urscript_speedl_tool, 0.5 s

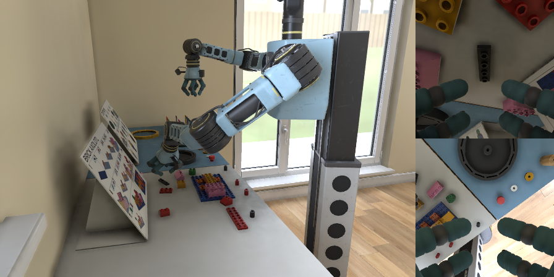R -65 194 1396, 0 100 0, 44 0 90, 22, tips 19 -19 109, 19 19 109, -19 20 109, -19 -20 109. L -186 464 1167, -28 88 38, -80 0 -60, 28, tips 19 22 109, 19 -22 109, -19 -22 109, -19 22 109. Base. Camera 511, 0 27 96, 100 1 0

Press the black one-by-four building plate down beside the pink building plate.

speedl(in_tool([0.009, -0.087, 0.038, 0.00, 0.00, 0.09]), a=5) # right
rq_move(192) # right
set_thumb([0.000, -0.007, 0.002]) # right
set_index([0.000, 0.006, 0.002]) # right
set_middle([0.000, 0.005, 0.000]) # right
set_ring([0.000, -0.004, 0.000]) # right
speedl(in_tool([0.014, 0.038, -0.114, 0.01, 0.05, 0.03]), a=5) # left
rq_move(191) # left
set_thumb([0.000, 0.000, 0.000]) # left
set_index([0.000, 0.000, 0.000]) # left
set_middle([0.000, 0.000, 0.000]) # left
set_ring([0.000, 0.000, 0.000]) # left
set_base([0.000, 0.000, 0.000])
